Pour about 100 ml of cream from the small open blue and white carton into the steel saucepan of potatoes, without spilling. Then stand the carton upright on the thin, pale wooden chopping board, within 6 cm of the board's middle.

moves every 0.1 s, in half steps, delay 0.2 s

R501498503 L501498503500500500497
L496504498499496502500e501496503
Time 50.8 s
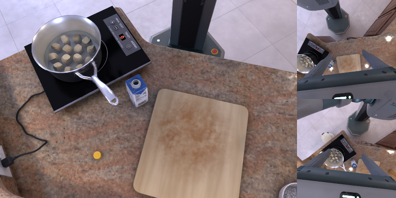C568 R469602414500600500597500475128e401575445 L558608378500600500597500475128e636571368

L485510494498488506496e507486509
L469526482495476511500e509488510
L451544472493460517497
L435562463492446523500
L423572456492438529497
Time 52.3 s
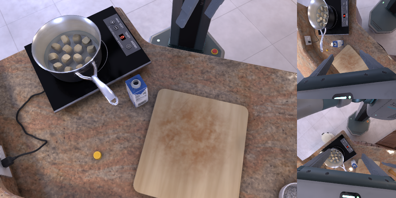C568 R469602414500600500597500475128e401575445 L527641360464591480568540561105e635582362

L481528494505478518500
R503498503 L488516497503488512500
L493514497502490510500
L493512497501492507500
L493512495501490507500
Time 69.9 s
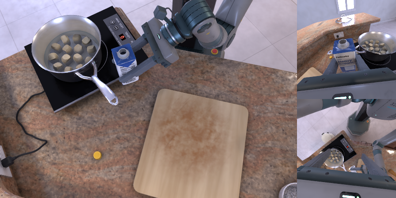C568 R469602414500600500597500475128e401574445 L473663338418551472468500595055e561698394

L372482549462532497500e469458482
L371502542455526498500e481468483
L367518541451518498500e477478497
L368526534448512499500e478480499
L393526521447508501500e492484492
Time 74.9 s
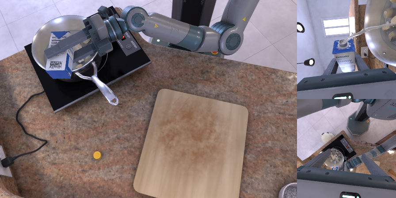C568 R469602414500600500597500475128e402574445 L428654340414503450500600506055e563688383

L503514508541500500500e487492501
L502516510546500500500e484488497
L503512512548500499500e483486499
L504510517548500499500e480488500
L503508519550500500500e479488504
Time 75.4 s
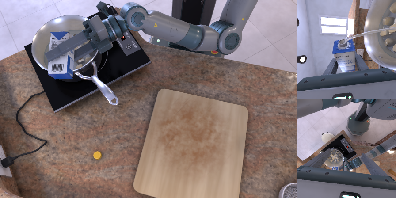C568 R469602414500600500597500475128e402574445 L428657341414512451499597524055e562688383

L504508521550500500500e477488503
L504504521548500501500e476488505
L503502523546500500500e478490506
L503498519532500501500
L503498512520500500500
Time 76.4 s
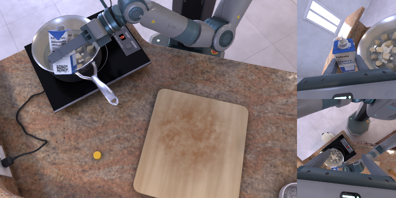C568 R469602414500600500597500475128e402574445 L429660346414534462500574567055e556685385

hold
hold
hold
hold
hold
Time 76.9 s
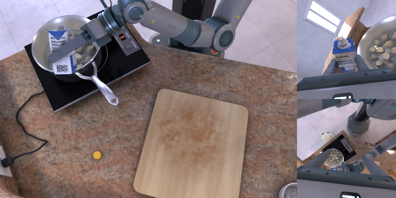C568 R469602414500600500597500475128e402574445 L429659346414534462500574567055e556685385

hold
hold
hold
hold
hold
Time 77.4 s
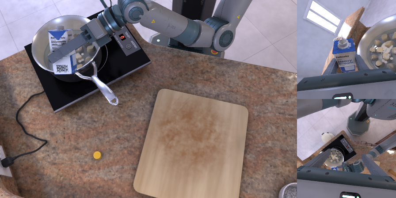C568 R469602414500600500597500475128e402574445 L429659346414534462500574567055e556685385

hold
hold
hold
hold
hold
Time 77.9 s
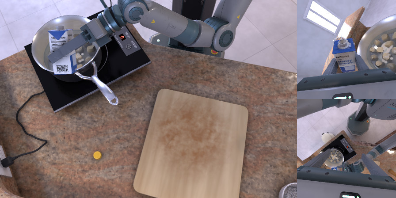C568 R469602414500600500597500475128e402574445 L429659346414534462500574567055e556685385

hold
hold
hold
hold
hold
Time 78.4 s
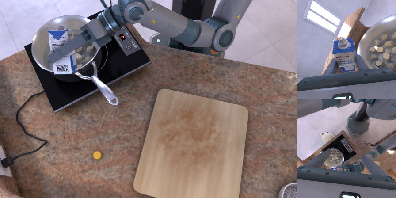C568 R469602414500600500597500475128e402574445 L429659346414534462500574567055e556685385

hold
hold
hold
hold
hold
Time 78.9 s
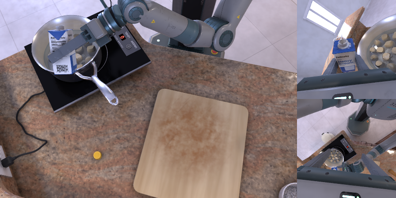C568 R469602414500600500597500475128e402574445 L429659346414534462500574567055e556685385

hold
hold
hold
hold
hold
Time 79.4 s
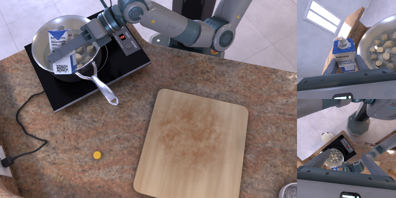C568 R469602414500600500597500475128e402574445 L429659346414534462500574567055e556685385

hold
hold
hold
hold
hold
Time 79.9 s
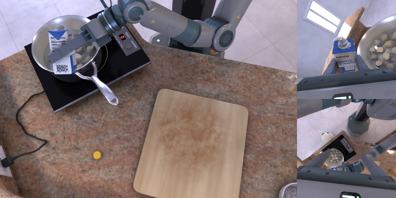C568 R469602414500600500597500475128e402574445 L429659346414534462500574567055e556685385

hold
hold
hold
hold
hold
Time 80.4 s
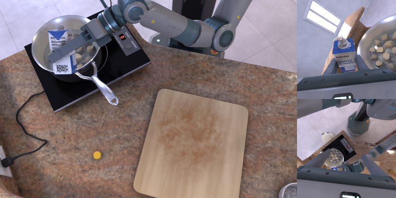C568 R469602414500600500597500475128e402574445 L429659346414534462500574567055e556685385

hold
hold
hold
hold
hold
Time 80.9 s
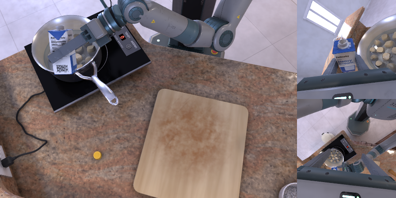C568 R469602414500600500597500475128e402574445 L429659346414534462500574567055e556685385

hold
hold
hold
hold
hold
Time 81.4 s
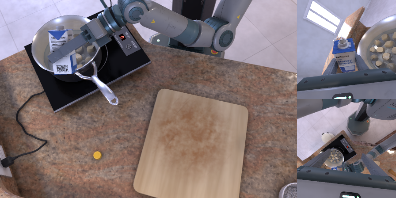C568 R469602414500600500597500475128e402574445 L429659346414534462500574567055e556685385

hold
hold
hold
hold
hold
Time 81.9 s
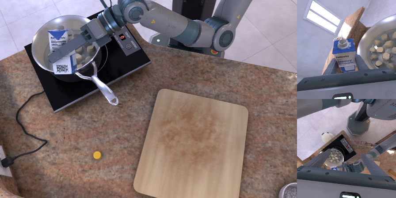C568 R469602414500600500597500475128e402574445 L429659346414534462500574567055e556685385

hold
hold
hold
hold
hold
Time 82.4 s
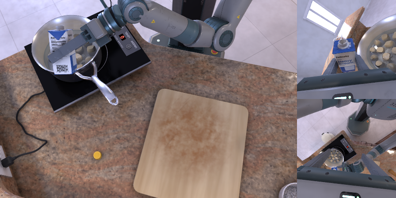C568 R469602414500600500597500475128e402574445 L429659346414534462500574567055e556685385

hold
hold
hold
hold
hold
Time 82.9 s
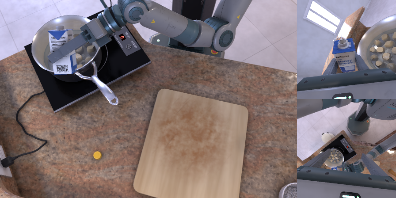C568 R469602414500600500597500475128e402574445 L429659346414534462500574567055e556685385

hold
hold
hold
hold
hold
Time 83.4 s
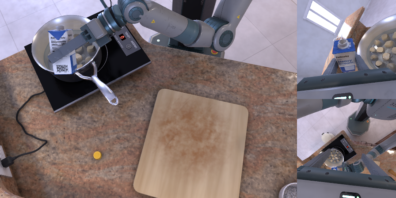C568 R469602414500600500597500475128e402574445 L429659346414534462500574567055e556685385

hold
hold
hold
hold
hold
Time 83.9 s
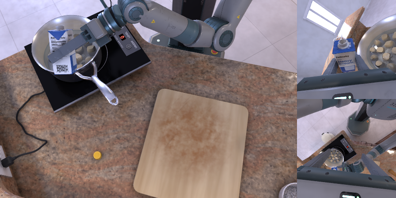C568 R469602414500600500597500475128e402574445 L429659346414534462500574567055e556685385

hold
hold
hold
hold
hold
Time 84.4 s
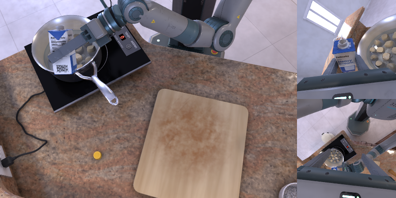C568 R469602414500600500597500475128e402574445 L429659346414534462500574567055e556685385

hold
hold
hold
hold
hold
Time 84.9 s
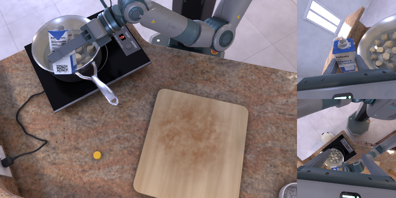C568 R469602414500600500597500475128e402574445 L429659346414534462500574567055e556685385

hold
hold
hold
hold
hold
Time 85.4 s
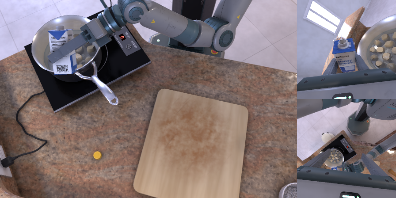C568 R469602414500600500597500475128e402574445 L429659346414534462500574567055e556685385

hold
hold
hold
hold
hold
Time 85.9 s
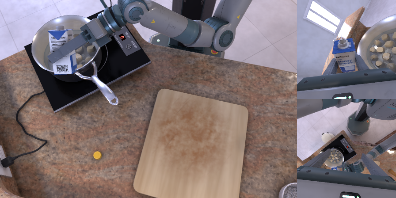C568 R469602414500600500597500475128e402574445 L429659346414534462500574567055e556685385

hold
hold
hold
hold
hold
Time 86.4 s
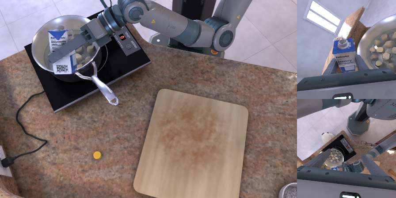C568 R469602414500600500597500475128e402574445 L429659346414534462500574567055e556685385

hold
hold
hold
hold
hold
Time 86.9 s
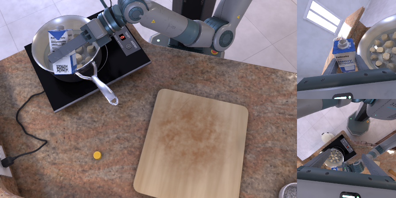C568 R469602414500600500597500475128e402574445 L429659346414534462500574567055e556685385

hold
hold
hold
hold
hold
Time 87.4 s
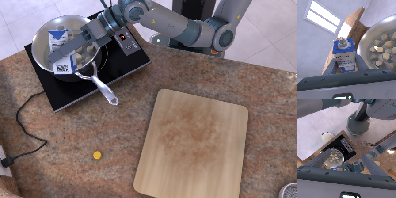C568 R469602414500600500597500475128e402574445 L429659346414534462500574567055e556685385

hold
hold
hold
hold
hold
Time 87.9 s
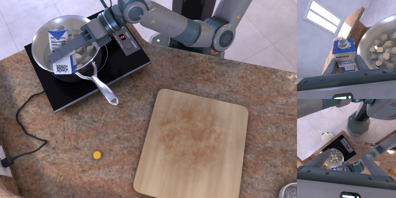C568 R469602414500600500597500475128e402574445 L429659346414534462500574567055e556685385

hold
hold
hold
hold
hold
